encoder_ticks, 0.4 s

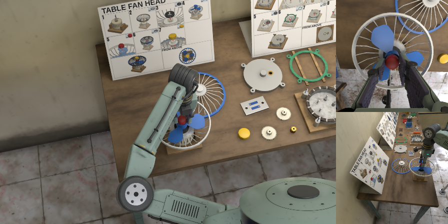R joints -73 104 73 110 -109 -100 138, 649 115 161, 0 1 -100, 2 -100 -1, 30. Torso joints 617. Base. Camera -34 299 1488, 47 -9 -88, -22 -97 -2
1222,3230,2883,3301,810,905,3616,30,617,0,0,2048

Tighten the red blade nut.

1224,3233,2877,3298,805,900,3620,42,617,0,0,2048
